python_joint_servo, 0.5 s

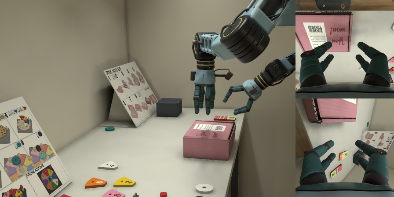R joints -45 21 -35 118 119 41 -110, 274 -115 929, 77 3 -64, 64 3 77, 49, tips 18 -33 131, 19 33 131, -19 33 131, -19 -33 131. L joints 27 47 -63 122 43 -90 -24, 332 154 978, 3 0 -100, -3 100 0, 59, tips 18 38 131, 19 -38 131, -19 -38 131, -19 38 131. Torso joints 907. Base. Camera 87 1365 1263, 34 -92 -20, -94 -34 -4
right.servo_j([-0.777, 0.359, -0.617, 2.067, 2.069, 0.712, -1.924])
right.gripper.move(0.049)
right.move_thumb(0.018, -0.033, 0.131)
right.move_index(0.019, 0.033, 0.131)
right.move_middle(-0.019, 0.033, 0.131)
right.move_ring(-0.019, -0.033, 0.131)
left.servo_j([0.473, 0.817, -1.102, 2.126, 0.743, -1.563, -0.414])
left.gripper.move(0.059)
left.move_thumb(0.018, 0.038, 0.131)
left.move_index(0.019, -0.038, 0.131)
left.move_middle(-0.019, -0.038, 0.131)
left.move_ring(-0.019, 0.038, 0.131)
torso.move(0.907)
base.move(0.000, 0.000, 0.000)

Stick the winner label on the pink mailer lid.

finish()
